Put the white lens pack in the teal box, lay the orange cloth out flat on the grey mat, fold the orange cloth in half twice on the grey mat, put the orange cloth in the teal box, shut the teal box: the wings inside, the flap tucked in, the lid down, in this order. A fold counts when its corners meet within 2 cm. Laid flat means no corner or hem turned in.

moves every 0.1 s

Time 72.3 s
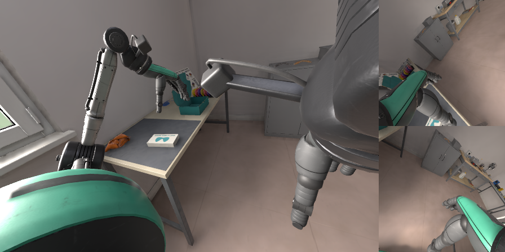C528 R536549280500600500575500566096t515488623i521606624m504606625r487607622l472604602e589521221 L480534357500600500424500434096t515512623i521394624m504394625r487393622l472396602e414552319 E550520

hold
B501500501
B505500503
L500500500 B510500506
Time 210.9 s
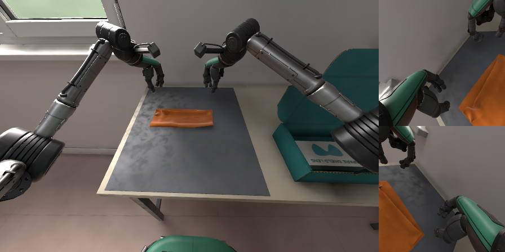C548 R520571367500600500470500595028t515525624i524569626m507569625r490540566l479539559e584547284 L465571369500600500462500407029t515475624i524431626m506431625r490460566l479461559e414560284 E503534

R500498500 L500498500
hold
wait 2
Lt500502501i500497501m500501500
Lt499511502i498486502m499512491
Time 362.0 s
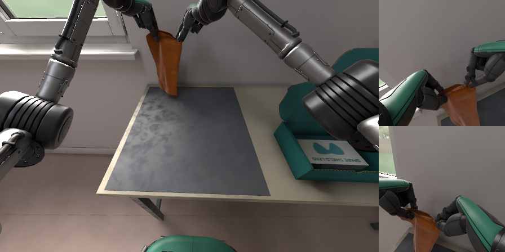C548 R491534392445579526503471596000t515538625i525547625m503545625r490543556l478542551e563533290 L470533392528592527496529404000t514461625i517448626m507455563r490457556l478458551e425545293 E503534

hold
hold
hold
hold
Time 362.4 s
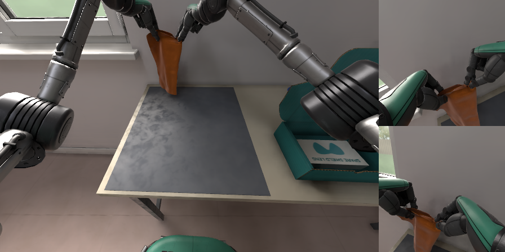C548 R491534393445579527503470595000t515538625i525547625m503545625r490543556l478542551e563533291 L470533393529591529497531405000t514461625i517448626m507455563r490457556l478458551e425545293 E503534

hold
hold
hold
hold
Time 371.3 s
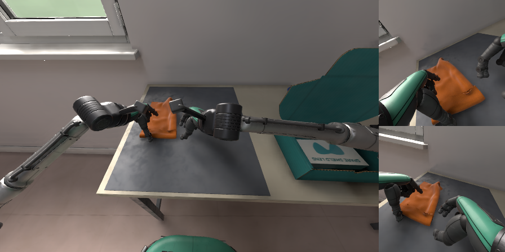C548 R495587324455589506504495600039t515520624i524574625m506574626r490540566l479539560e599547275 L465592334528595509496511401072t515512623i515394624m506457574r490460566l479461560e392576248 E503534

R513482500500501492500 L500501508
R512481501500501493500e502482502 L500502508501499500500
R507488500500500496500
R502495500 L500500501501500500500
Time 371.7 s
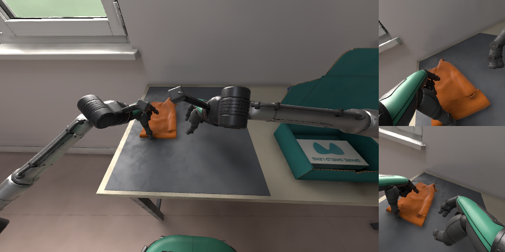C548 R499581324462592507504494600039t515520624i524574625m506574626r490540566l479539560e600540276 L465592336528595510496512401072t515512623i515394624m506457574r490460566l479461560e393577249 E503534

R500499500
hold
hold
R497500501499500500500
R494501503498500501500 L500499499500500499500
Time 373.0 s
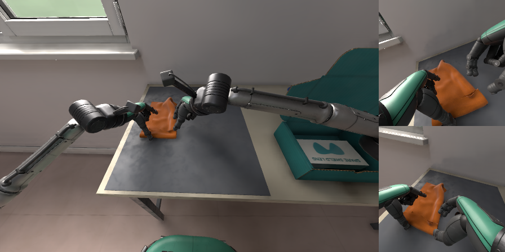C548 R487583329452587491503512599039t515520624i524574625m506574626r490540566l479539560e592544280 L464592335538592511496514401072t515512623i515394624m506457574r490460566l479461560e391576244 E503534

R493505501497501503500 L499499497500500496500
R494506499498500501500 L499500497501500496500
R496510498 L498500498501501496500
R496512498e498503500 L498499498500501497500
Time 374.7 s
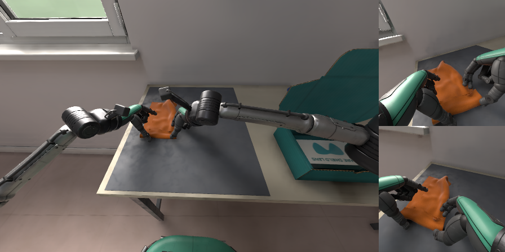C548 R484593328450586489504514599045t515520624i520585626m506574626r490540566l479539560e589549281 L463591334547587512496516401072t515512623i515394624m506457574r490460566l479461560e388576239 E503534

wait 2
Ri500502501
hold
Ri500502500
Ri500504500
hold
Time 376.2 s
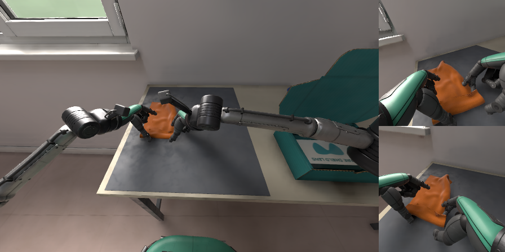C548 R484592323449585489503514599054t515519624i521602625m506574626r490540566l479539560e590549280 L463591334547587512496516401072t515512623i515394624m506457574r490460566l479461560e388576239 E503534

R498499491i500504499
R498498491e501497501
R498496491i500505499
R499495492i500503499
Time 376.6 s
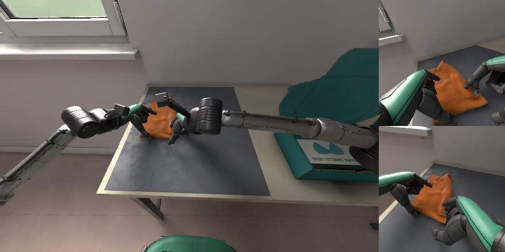C548 R483591319449585490503514599054t515519624i521604625m506574626r490540566l479539560e591548280 L463591333547587512496516401072t515512623i515394624m506457574r490460566l479461560e388576239 E503534

R499495492
R499496493
R498496494
R498497495
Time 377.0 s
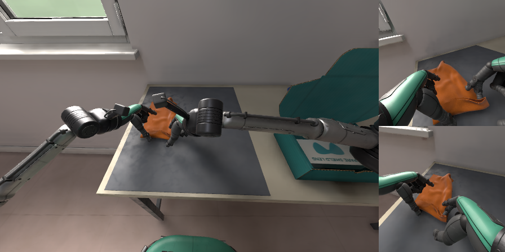C548 R482589317449585489503514599055t515519624i521605624m506574626r490540566l479539560e591548280 L463591333547587512496516401072t515512623i515394624m506457574r490460566l479461560e388576239 E503534

R499498497
R499498498
hold
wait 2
R500501500 L500500499
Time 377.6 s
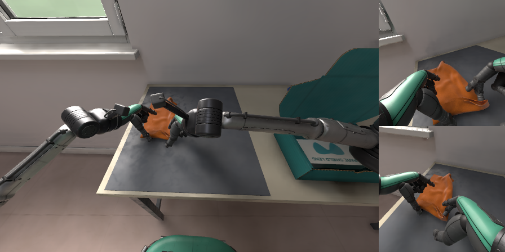C548 R482589316449585489503514599055t515519624i521605624m506574626r490540566l479539560e590548280 L463591333547587512496516401072t515512623i515394624m506457574r490460566l479461560e388576239 E503534

R499503499501500500500 L499500499
R498505498502500500500 L497500499500500499500
R498506497 L497500499
R498506496502500499500 L496500499
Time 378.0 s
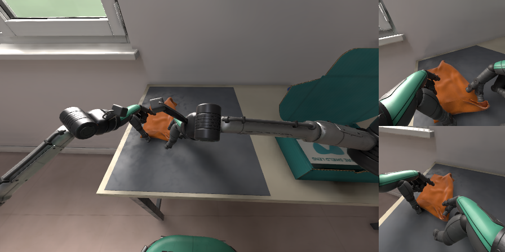C548 R481591315449585491503512599055t515519624i521605624m506574626r490540566l479539560e590549280 L462591333548587512497516401072t515512623i515394624m506457574r490460566l479461560e387575238 E503534

R498506496 L495499499500501499500
R497504494501500500500 L495500500
R497501492 L496501500500500499500
R497500491 L496500499500500499500
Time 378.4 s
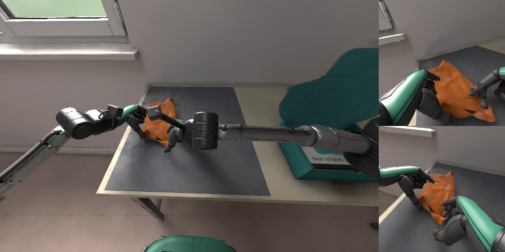C548 R480592313449586492503511599055t515519624i521605624m506574626r490540566l479539560e589551280 L460592333549586512496516401072t515512623i515394624m506457574r490460566l479461560e386574236 E503534

R496500490 L496499499500500499500
R494500491e495499503 L496500499500500499500
R493501493 L496501499499500499500e495494497
R493500495 L495500500499500499500
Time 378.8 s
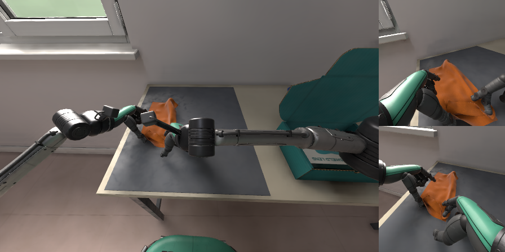C548 R478593309449586493503511599055t515519624i521605624m506574625r490540566l479539560e587551281 L459592333550586511496515401072t515512623i515394624m506457574r490460566l479461560e385572235 E503534

R492499495 L496500500500500499500
R491499497 L496500499500500498500
R490499498 L496500499
R491500498 L496500500500501499500
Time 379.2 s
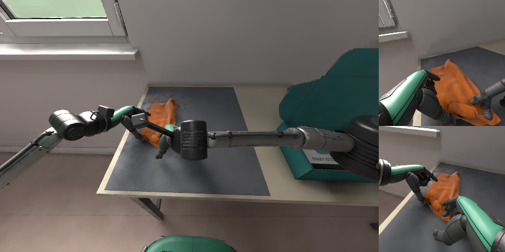C548 R474592308449586492503511599055t515519624i521605624m506574626r490540566l479539560e583552283 L457592332552585511497515401072t515512623i515394624m506457574r490460566l479461560e384571233 E503534

R491500498 L496501500
R492499498 L496501499500500499500
R493499499 L497500499
R495500499
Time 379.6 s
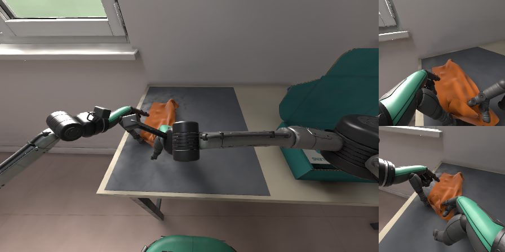C548 R471592307449586492503511599055t515519624i521605624m506574626r490540566l479539560e580552284 L455592332553584511496515401072t515512623i515394624m506457574r490460566l479461560e383570232 E503534

R497500500 L499500499
hold
hold
hold
R498500501
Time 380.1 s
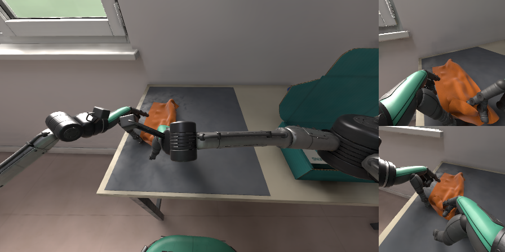C548 R470592307449586492503511599055t515519624i521605624m506574626r490540566l479539560e579552284 L455592332553584511496515401072t515512623i515394624m506457574r490460566l479461560e383570232 E503534

R496500501 L499499499500500499500
R495499501
R494499501 L498499498
R492499501501501500500 L498500497
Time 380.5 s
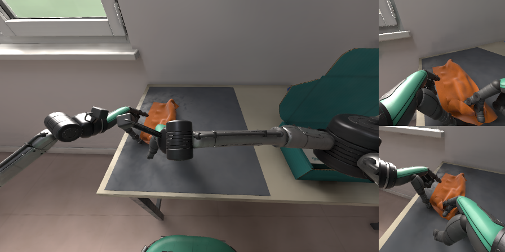C548 R468592308449586492503511599055t515519624i521605624m506574626r490540566l479539560e577553285 L455592332554583511496515401072t515512623i515394624m506457574r490460566l479461560e382569231 E503534

R491498500e490497504 L498500497500500499500
R491497498 L497498498
R491496497 L497498498500501499500
R492496496 L498499498
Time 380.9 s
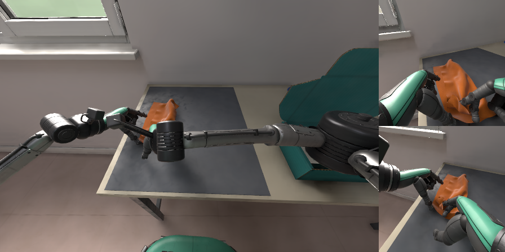C548 R464591307449586493504510599055t515519624i521606624m506574626r490540566l479539560e573552286 L453592331555583511496515401072t515512623i515394624m506457574r490460566l479461560e381568230 E503534

R493497494 L498500498500500499500
R494498493 L498500498
R495499493 L498499498500500499500
R496499493 L498499498
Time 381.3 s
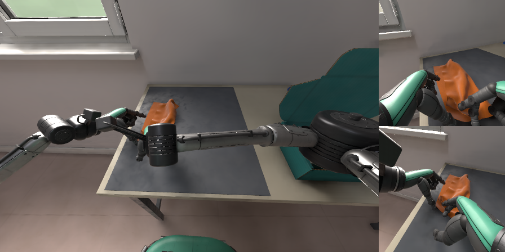C548 R461590305449586494504510599055t515519624i521606624m506574626r490540566l479539560e570552287 L453591330556582511496516401072t515512623i515394624m506457574r490460566l479461560e381567228 E503534

R497500493 L498500498
R498501494
R499500495 L499499499500500499500
hold
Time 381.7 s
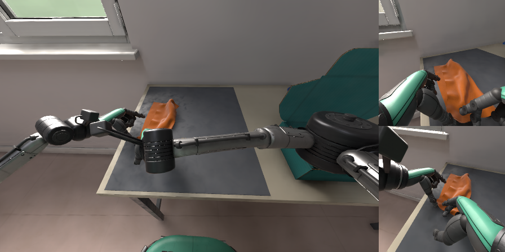C548 R460591302449586494504510599055t515519624i521606624m506574626r490540566l479539560e569553287 L452591329557582511496516401072t515512623i515394624m506457574r490460566l479461560e381567227 E503534

hold
R500500500
hold
R500499500t500488500i502489502m500513500 L500500500
R502494500t500482500i503488501m500518499
R504489500t500478500i503496500m500522499
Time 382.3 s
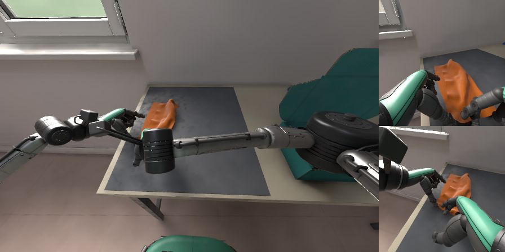C548 R460590302449586494504510599064t515510624i523596626m506584626r490540566l479539560e569553287 L452592329557581511496515401072t515512623i515394624m506457574r490460566l479461560e381567227 E503534

R507484501t500482500i501507499m500519500e506489502
R509480503t500484499i500511499m500516501
R510483506499500499500m500510500
R512488510499499498500
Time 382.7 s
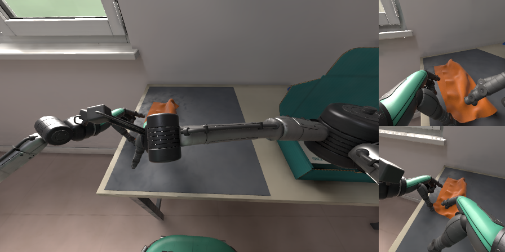C548 R464582303450586493504510599096t515489623i524605624m506605626r490540566l479539560e572548287 L452591329557581511496516401072t515512623i515394624m506457574r490460566l479461560e381567227 E503534

R515491517499499497500
R516493524499500496500
R517494529499500496500
R517496532499499497500e510491498
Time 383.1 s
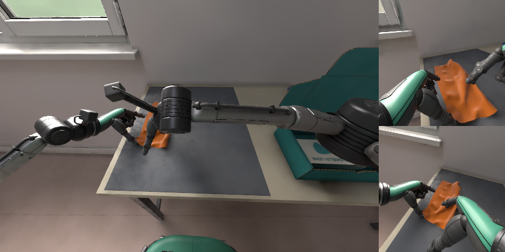C548 R471579313454589492504512599096t515488623i523604625m506607625r490540566l479539560e577545287 L452591329557581511496516401072t515512623i515394624m506457574r490460566l479461560e381567227 E503534

R514498535499499497500
R511499536499500496500
R506500534499500496500
R502501532499499495500
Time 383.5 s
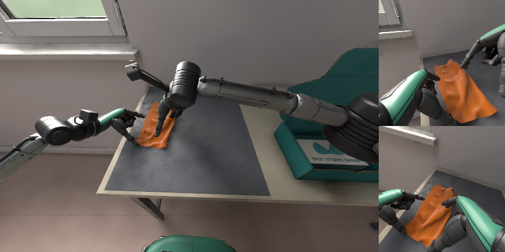C548 R476579328459591489504513599096t515488623i523604625m506607625r490540566l479539560e577543287 L452592329557581511496515401072t515512623i515394624m506457574r490460566l479461560e381567227 E503534

R500502530499499495500
R498503530499499494500e482492506
R497503530499500494500
R496503529499500494500
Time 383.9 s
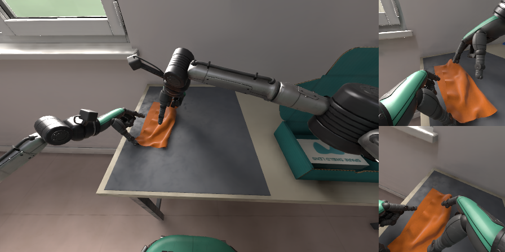C548 R475580342468594486503516599096t515488623i523604625m506607625r490540566l479539560e569540289 L452591329557581511496515401072t515512623i515394624m506457574r490460566l479461560e381567227 E503534

R494503526500499495500
R493504523500500496500
R494504518500500497500
R496502512500500497500
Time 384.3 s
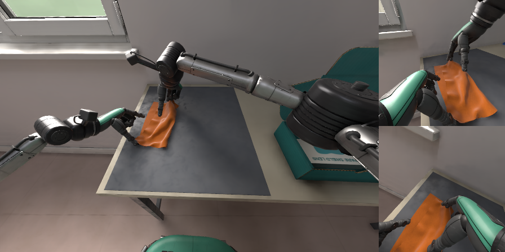C548 R473582352474595484503517598096t515488623i523604625m506607625r490540566l479539560e559539291 L452591329557581511496515401072t515512623i515394624m506457574r490460566l479461560e381567227 E503534

R499500506
R500499502
hold
hold
hold
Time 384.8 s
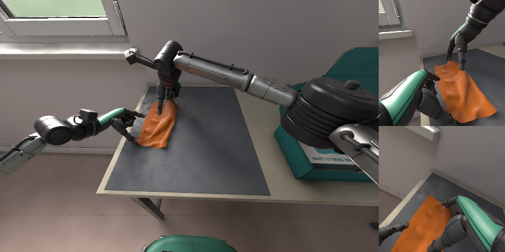C548 R473582353475596485504517599096t515488623i523604625m506607625r490540566l479539560e556538291 L452591329557581511496515401072t515512623i515394624m506457574r490460566l479461560e381567227 E503534

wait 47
R498500500
R495500501
R492500501
R490501501501500500500
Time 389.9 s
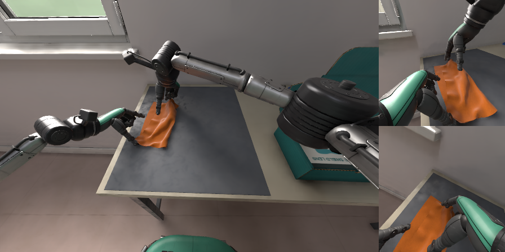C548 R471582354475596485504517598096t515488623i523604625m506607625r490540566l479539560e554538291 L452591329557581511496515401072t515512623i515394624m506457574r490460566l479461560e381567227 E503534

R489502501
R489503500501500501500e490498499
R490504501
R493505501e494496500
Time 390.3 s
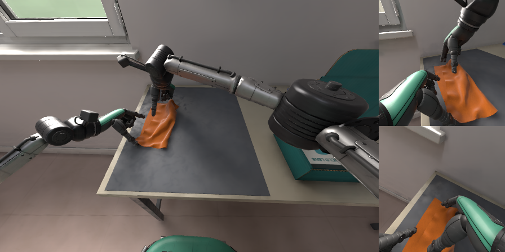C548 R466584355475596486504516599096t515488623i523604625m506607625r490540566l479539560e550539290 L452592330557581511496516401072t515512623i515394624m506457574r490460566l479461560e381567227 E503534

R496509501
R497509502e497498500
R498509502
R500509501
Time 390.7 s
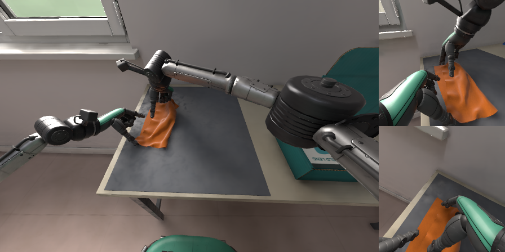C548 R464588355475596486504516599096t515488623i523604625m506607625r490540566l479539560e548537290 L452591329557581511496515401072t515512623i515394624m506457574r490460566l479461560e381567227 E503534

R500509500
R500507500
hold
R500500500
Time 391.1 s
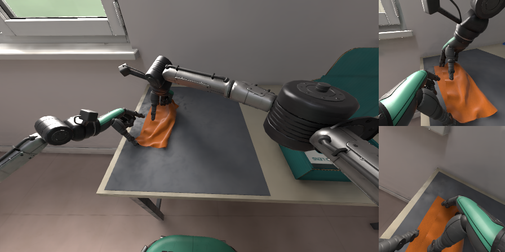C548 R464591355475596486504516599096t515488623i523604625m506607625r490540566l479539560e548539290 L452591329557581511496515401072t515512623i515394624m506457574r490460566l479461560e381567227 E503534

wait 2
R500500500
R500501500
R500502499
hold
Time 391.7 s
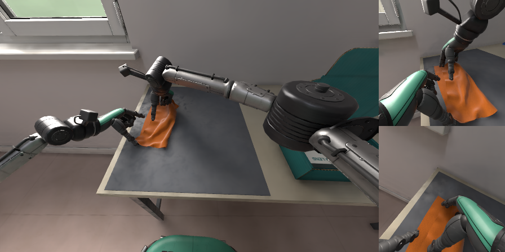C548 R464591355475596486504515599096t515488623i523604625m506607625r490540566l479539560e548539290 L452591329557581511496515401072t515512623i515394624m506457574r490460566l479461560e381567227 E503534

hold
R500501500m500499500
hold
hold
hold
Rm500499501
R500500500500500500500
hold
hold
hold
hold
Rm500499500
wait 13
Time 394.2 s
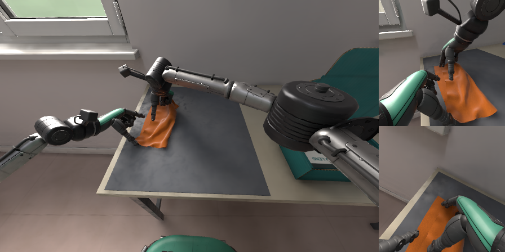C548 R464591355475596487504515599096t515488623i523604625m506606625r490540566l479539560e548539290 L452591329557581511496516401072t515512623i515394624m506457574r490460566l479461560e381567227 E503534

R498500500
R495500501
R494500502
R494500503
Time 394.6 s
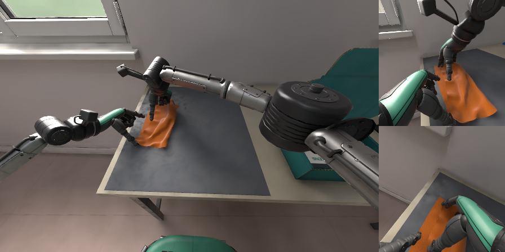C548 R462591356475596486504515599096t515488623i523604625m506605625r490540566l479539560e545539290 L452591329557581511496516401072t515512623i515394624m506457574r490460566l479461560e381567227 E503534

R495499503
R494499502m500501500
R494500502
R494500502
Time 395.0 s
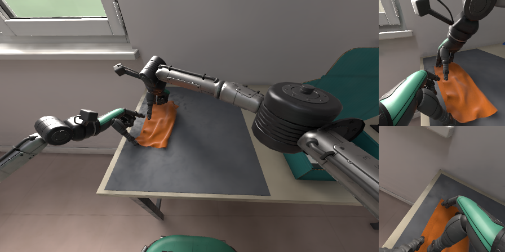C548 R460591357475596486504515599096t515488623i523604625m506606625r490540566l479539560e542539289 L452591329557581511496516401072t515512623i515394624m506457574r490460566l479461560e381567227 E503534

R494500502m500501500
R494500503
R494499502
R495499502
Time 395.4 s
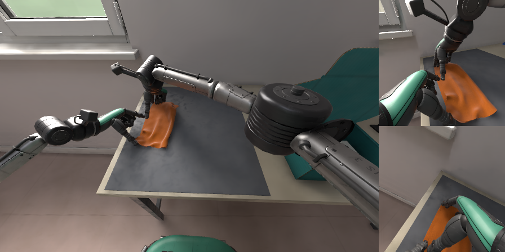C548 R457591358475596486504515599096t515488623i523604625m506606625r490540566l479539560e538539288 L452591329557581511496516401072t515512623i515394624m506457574r490460566l479461560e381567227 E503534

R496500502m500501500
hold
hold
hold
Li501501500
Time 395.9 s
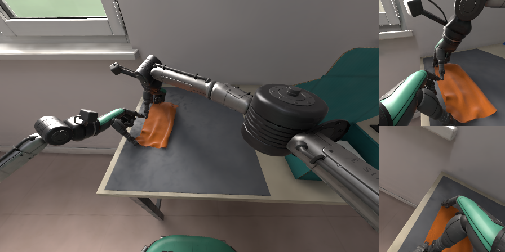C548 R457591359475596486504515599096t514487623i523604625m506607625r490540566l479539560e536539288 L452591329557581511496515401072t515512623i515394623m506457574r490460566l479461560e381567227 E503534

Rm501500500
Rt502501501
hold
Li501500501
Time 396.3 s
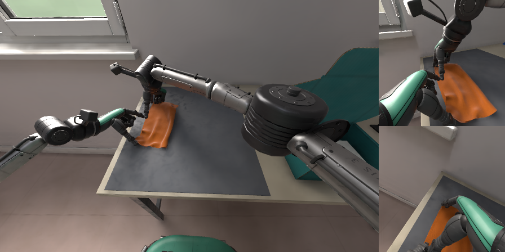C548 R457591359475596486504515599096t515487623i523604625m507607625r490540566l479539560e536539288 L452591329557581511496515401072t515512623i515394623m506457574r490460566l479461560e381567227 E503534

Rm499500500
Rt502502501
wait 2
Li502502500
hold
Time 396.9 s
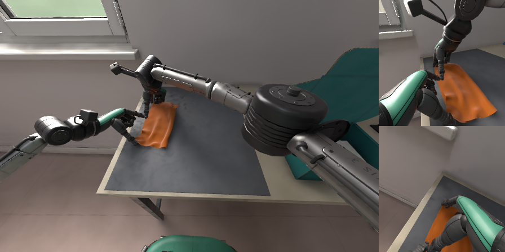C548 R457591359475596486504515599096t515488623i523604625m506607625r490540566l479539560e536539288 L452591329557581511497515401072t515512623i515394623m506457574r490460566l479461560e381567227 E503534

hold
Li501502501
Li501504502
Rm500499499 Li501506502
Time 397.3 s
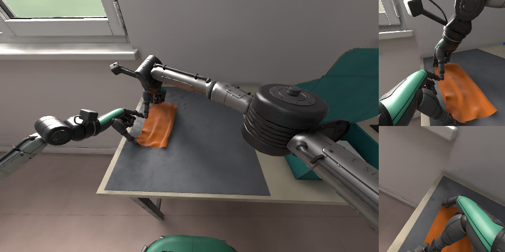C548 R457591359475596486503515599096t515488623i523604625m506607625r490540566l479539560e536539288 L452591329557581511497515401071t515512623i515395624m506457574r490460566l479461560e381567227 E503534

Li501507502
Rt503502501 Li501508502
Rm500501501 Li501507502
Rm500501501 Li501506502
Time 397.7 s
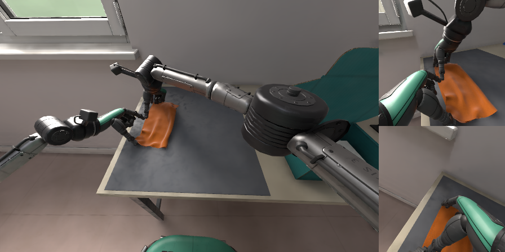C548 R457591359475596486504515599096t515488623i523604625m506606625r490540566l479539560e536539288 L452591329557581511497515401067t515512623i516403626m506457574r490460566l479461560e381567227 E503534

Li501505501
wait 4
Rt502499500 Li501499500
hold
Li500498500
hold
Rt502498499
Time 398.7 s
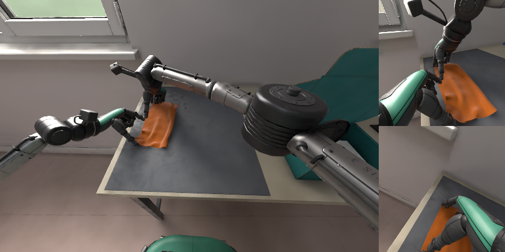C548 R457591359475596486504515599096t516490624i523604625m506606626r490540566l479539560e536539288 L452591329557581511496515401065t515512623i516407627m506457574r490460566l479461560e381567227 E503534

Rm500501499
Rt501497499 Li500497500
Rt500501500i500499500m500500499 Li500497499
R501496499t499508501i500494500m500494500 Li500496499
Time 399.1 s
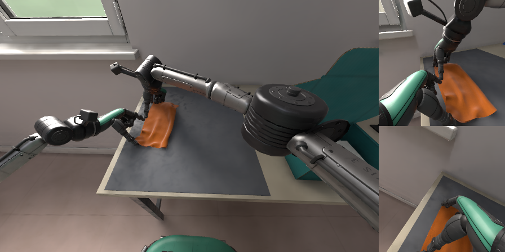C548 R457591359475596486504515599096t516489623i523603625m506607625r490540566l479539560e536539288 L452591329557581511496515401065t515512623i515406627m506457574r490460566l479461560e381567227 E503534

R502491498t499514501i500489500m500488501 Li501495499
R505486498501500500500m500486501 Li500494499
R510482496502500501500i500490499m500487500 Li500493498
R516481492503500501500i500488500m500488500 Li500494498
